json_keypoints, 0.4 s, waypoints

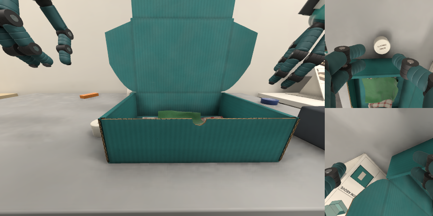R 465 -288 150, 43 10 -90, -74 61 -29, 87, tips 0 -53 146, 12 52 147, -12 51 146. L 407 202 177, 10 -6 -99, 99 -1 10, 35, tips 0 26 146, 12 -25 146, -12 -25 147. Base. Head 0 19. Camera 189 0 152, 95 0 -32, 0 -100 0
{"right": {"points": [413.8, -300.1, 257.7, 504.9, -321.2, 165.3, 425.6, -255.6, 134.5], "thumb": [0.0, -53.0, 145.7], "index": [11.5, 51.7, 146.8], "middle": [-11.5, 51.4, 146.4]}, "left": {"points": [394.3, 209.0, 296.4, 434.0, 201.9, 180.1, 379.6, 202.4, 174.4], "thumb": [0.0, 26.3, 145.6], "index": [11.5, -25.4, 146.4], "middle": [-11.5, -25.3, 146.6]}, "base": [0.0, 0.0, 0.000], "head": [0.000, 0.331]}

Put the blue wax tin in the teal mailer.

{"right": {"points": [445.8, -358.1, 251.9, 526.4, -396.9, 155.4, 467.5, -309.6, 131.5], "thumb": [0.0, -53.6, 145.5], "index": [11.5, 52.0, 146.7], "middle": [-11.5, 51.8, 146.4]}, "left": {"points": [390.4, 270.3, 311.1, 417.6, 270.3, 191.1, 363.0, 270.5, 191.1], "thumb": [0.0, 26.4, 145.6], "index": [11.5, -25.5, 146.4], "middle": [-11.5, -25.0, 146.5]}, "head": [0.002, 0.331]}
